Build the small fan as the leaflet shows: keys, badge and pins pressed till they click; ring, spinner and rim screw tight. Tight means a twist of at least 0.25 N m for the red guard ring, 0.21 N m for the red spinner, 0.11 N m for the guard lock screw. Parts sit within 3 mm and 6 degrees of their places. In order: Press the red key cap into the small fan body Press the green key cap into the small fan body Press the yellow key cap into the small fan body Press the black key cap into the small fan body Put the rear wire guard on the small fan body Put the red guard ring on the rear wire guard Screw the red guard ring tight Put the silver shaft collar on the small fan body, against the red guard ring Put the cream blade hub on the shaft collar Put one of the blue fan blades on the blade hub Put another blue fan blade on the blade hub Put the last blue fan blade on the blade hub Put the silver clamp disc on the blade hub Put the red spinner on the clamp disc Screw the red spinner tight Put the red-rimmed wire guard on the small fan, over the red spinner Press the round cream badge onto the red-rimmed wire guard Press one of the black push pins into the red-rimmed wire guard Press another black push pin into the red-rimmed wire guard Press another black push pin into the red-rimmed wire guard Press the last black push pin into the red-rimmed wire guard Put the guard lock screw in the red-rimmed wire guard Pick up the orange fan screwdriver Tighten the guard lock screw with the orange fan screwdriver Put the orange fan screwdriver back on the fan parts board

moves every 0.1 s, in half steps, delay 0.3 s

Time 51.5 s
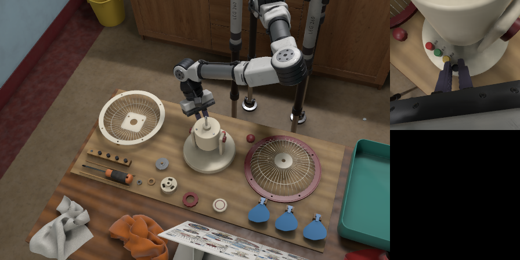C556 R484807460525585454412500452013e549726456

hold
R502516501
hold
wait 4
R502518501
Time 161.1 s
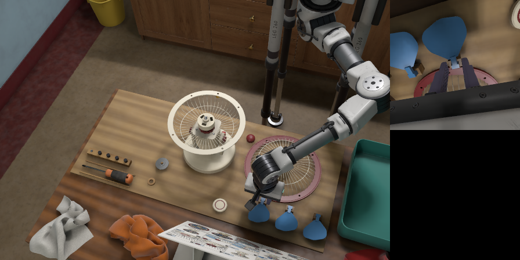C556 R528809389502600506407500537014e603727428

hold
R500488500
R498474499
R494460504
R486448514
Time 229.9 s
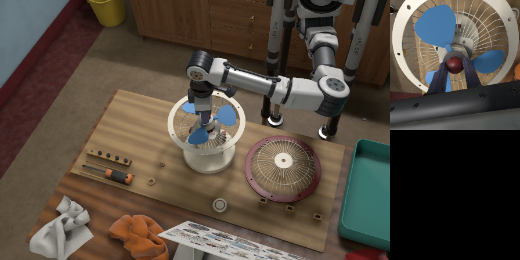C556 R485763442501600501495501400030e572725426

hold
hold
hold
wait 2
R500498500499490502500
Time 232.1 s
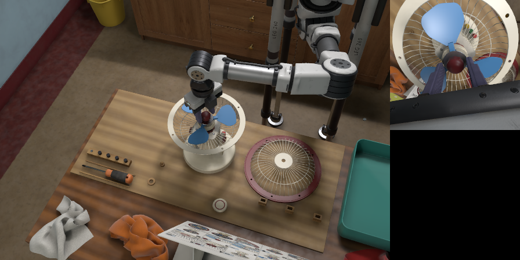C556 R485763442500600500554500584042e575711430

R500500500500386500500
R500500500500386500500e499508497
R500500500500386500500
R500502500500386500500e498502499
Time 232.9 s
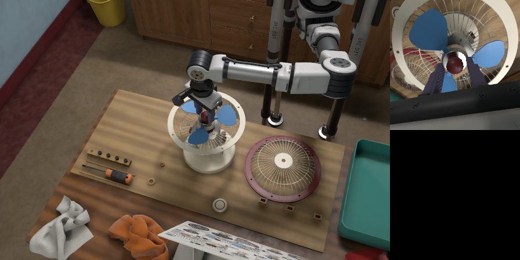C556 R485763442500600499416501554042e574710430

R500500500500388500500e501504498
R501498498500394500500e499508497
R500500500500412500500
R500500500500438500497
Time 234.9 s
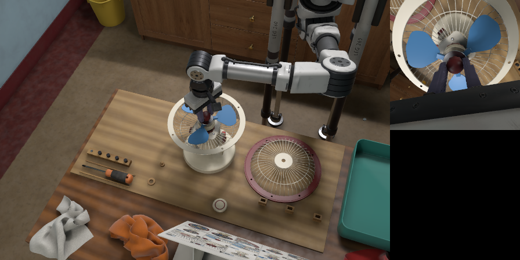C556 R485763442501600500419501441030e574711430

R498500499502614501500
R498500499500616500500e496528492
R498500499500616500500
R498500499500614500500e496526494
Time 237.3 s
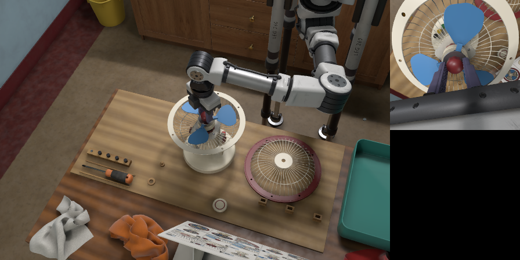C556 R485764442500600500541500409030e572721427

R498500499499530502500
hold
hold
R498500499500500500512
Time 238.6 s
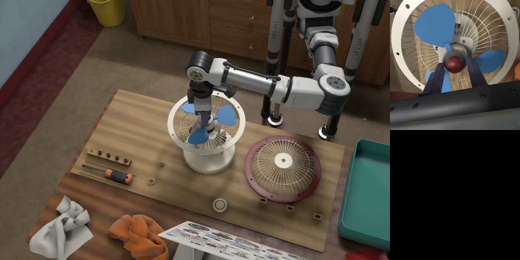C556 R485764442500600500511500401042e572723426

R500500500500386500500e508468507
R499498502500384500500
R500498500500384500500e505470508
R500500500500386500500
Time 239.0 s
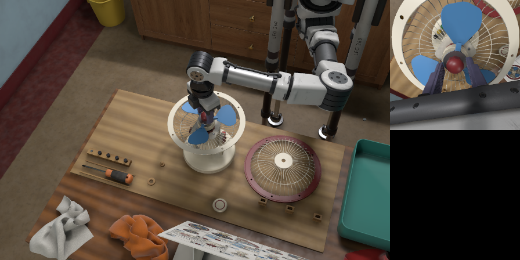C556 R485764442500600500571500430042e574717428

R500500500500386500500e509464512
R500500500500384500500e502486505
R500498500500384500500
R500500500500386500500
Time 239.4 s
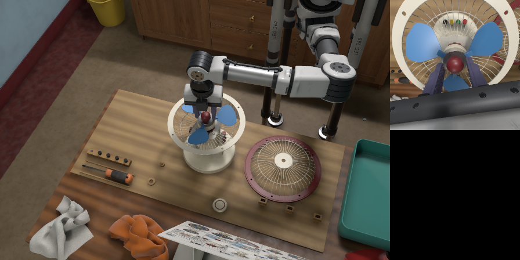C556 R485764442500600500600500506042e575711430

R500500500500386500500e499506497
R500500500500384500500
R500500500500384500500e497508497
R500500500500384500500
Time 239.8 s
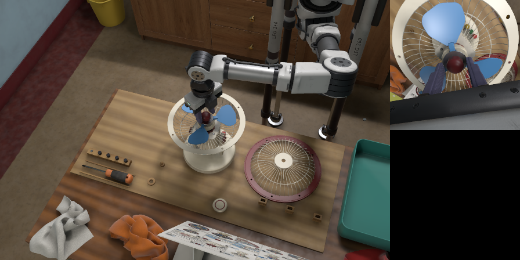C556 R485763442500600499561501579042e575710430

R500500500500386500500e499496502
R500500500500386500500e498502499
R500500500500384500500
R500500500500384500500e498502499
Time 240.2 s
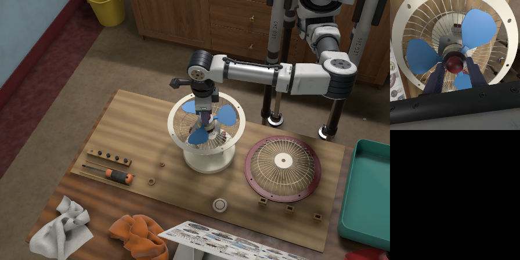C556 R485764442500600499480501598042e575710430

R502500501500386500500
R500500500500402500500
R500498500500424500497e499494502
R499500502502456501500
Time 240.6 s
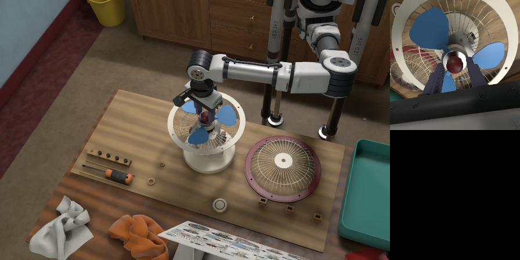C556 R485763442500600499414501550042e575710430

R500500500502482501500
hold
R500500500500500500497
hold
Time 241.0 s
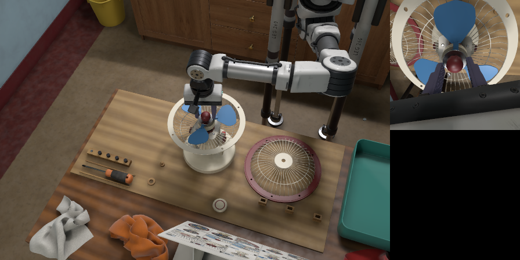C556 R485763442500600500400500505039e575709430

R500500500500502500497
hold
R500500500500500500497
hold
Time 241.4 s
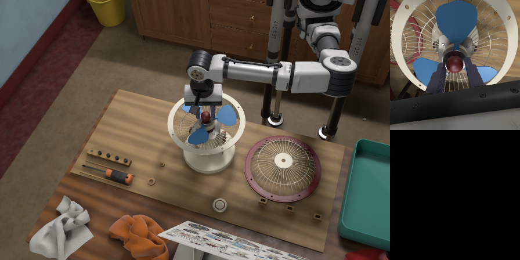C556 R485763442500600500400500505033e575709430

R500500500500500500497
hold
R500500500500502500500
R500500500500520500497
R500500500500546500500
R500500500500578500500
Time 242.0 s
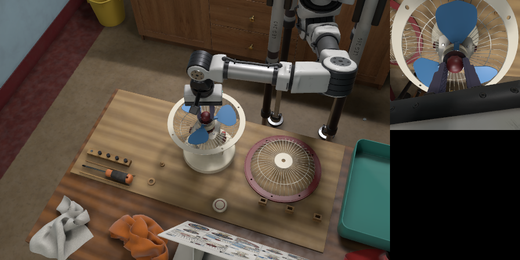C556 R485763442500600500400500505030e575709430

R500500500500602500500e497532490
R500500500500612500500
R500500500500614500500e498526493
R499500502500616500500
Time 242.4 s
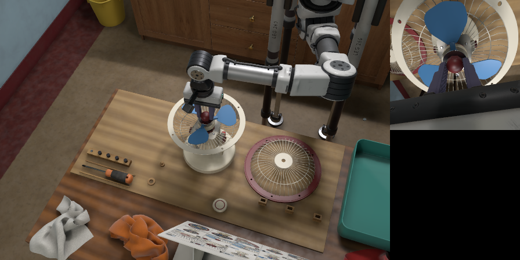C556 R485763442500600500411500546030e574715428

R499500502500616500500e496526494
R499500502500616500500
R499500502500614500500e499510497
R499500502500614500500e504490501
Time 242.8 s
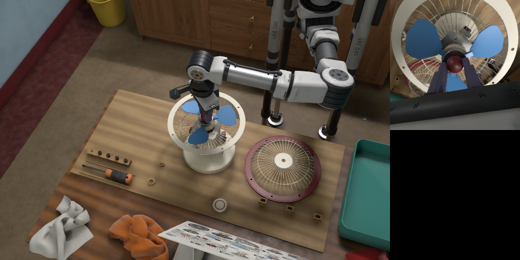C556 R485763442500600500475501597030e573721427

R499500502500616500500e502496501
R499500502502616501500e499514497
R499500502502616501500e502496501
R499500502500616500500e504492501
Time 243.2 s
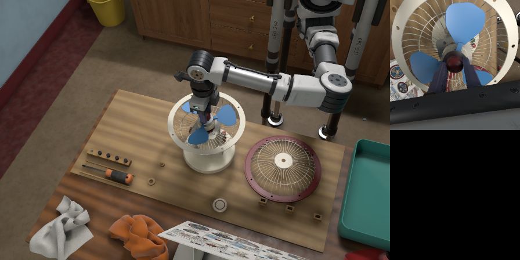C556 R485763442500600499556501583030e573721427

R499500502500616500500
R499500502500616500500e498506499
R499500502502614501500e501488503
R499502502500614500500
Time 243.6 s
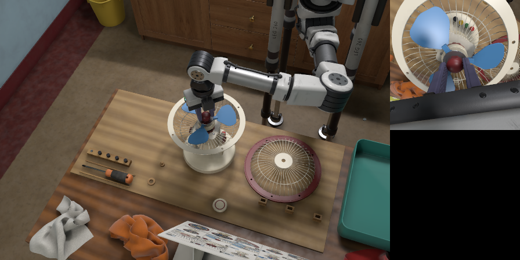C556 R485763442500600499599501512030e573723426

R499502502500616500500e498504499
R501500503500616500500e501488503
R501500503500614500500e502496501
R501500503501598498500
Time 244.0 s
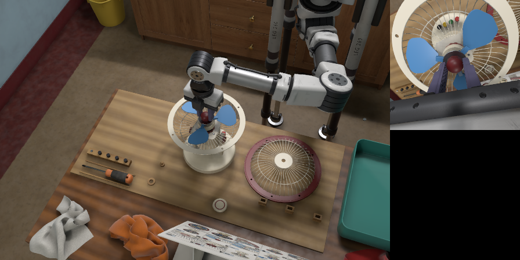C556 R485764442500600500575500434030e573722427

R501500503501576498500e492516497
R499500502502546501500
hold
R499500502500504500500
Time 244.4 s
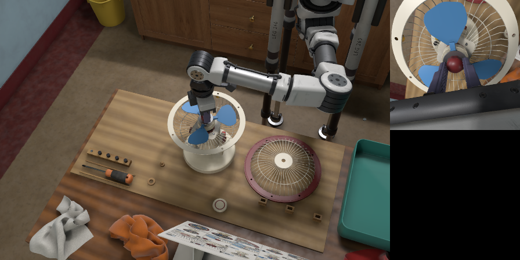C556 R485764442500600500509500400030e572723426

hold
R501500503500500500512
hold
hold
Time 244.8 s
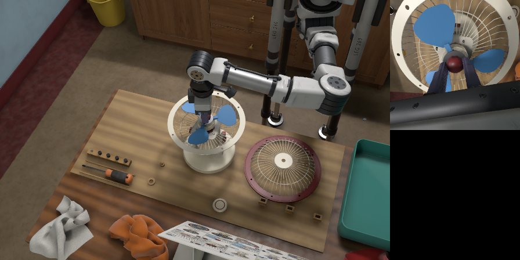C556 R485764442500600500494500400030e572724426

hold
R500500500500498500500
R499500497501478498500
R501500498500452500500e501488503
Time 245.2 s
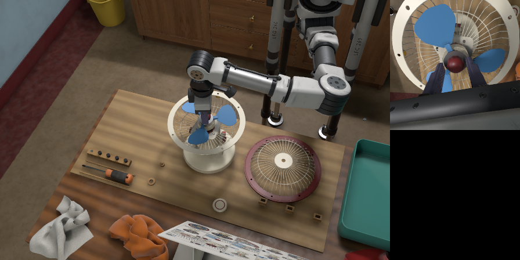C556 R485764443500600500494500400042e572724426

R500500500500422500500
R500500500500400500500e507476505
R500500500500388500500
R500500500500384500500e508468507
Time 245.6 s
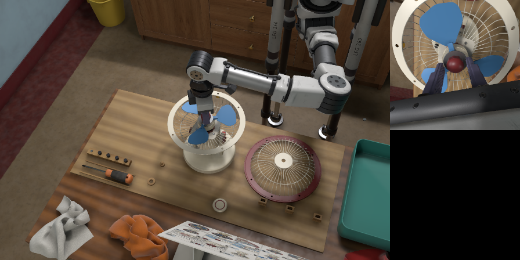C556 R485764443500600500536500407042e573722427

R500500500500384500500
R501500498500386500500e508472507
R500502500499386502500e507468509
R500500500500384500500
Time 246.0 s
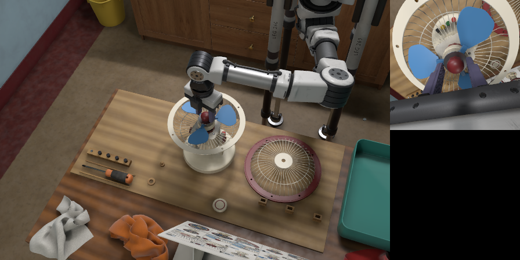C556 R485764443500600500590500456042e574716428

R500500500500384500500
R500500500500386500500e499496502
R500500500500386500500
R500500500500384500500e501506498
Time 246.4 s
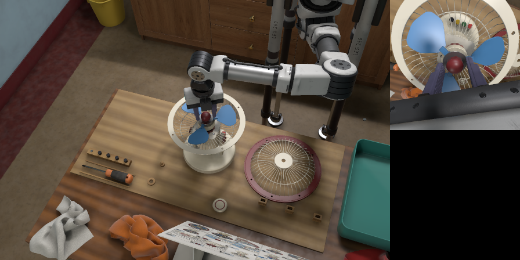C556 R485764443499600500593500538042e575710430

R500500500500384500500
R500500500500386500500e498504499
R501500498500386500500
R500500500500384500500
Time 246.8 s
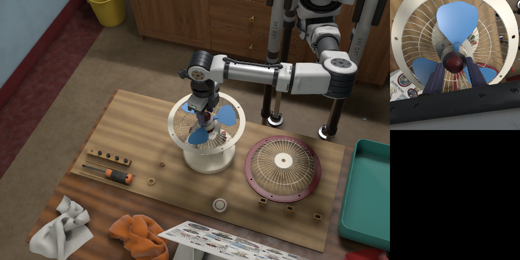C556 R485764443500600500533500594042e575710430

R500500500500384500500e499504497
R499500502500386500500
R500502500500386500500e498504499
R500500500500386500500e498504499
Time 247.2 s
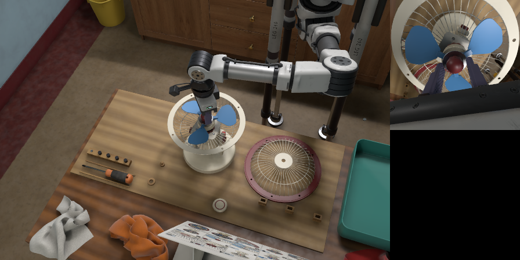C556 R485764442500600499451501587042e575710430

R500500500500402500500
R500500500500424500497
R500500500500454500500
hold
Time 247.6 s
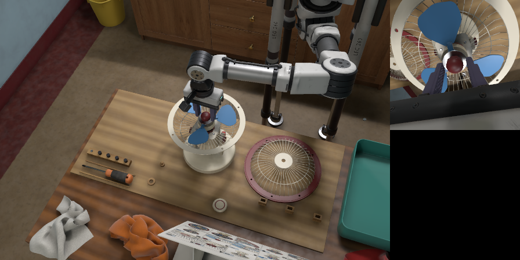C556 R485764442501600499403501526042e574710430

R500500500502498501497
hold
R500500500500500500497
hold
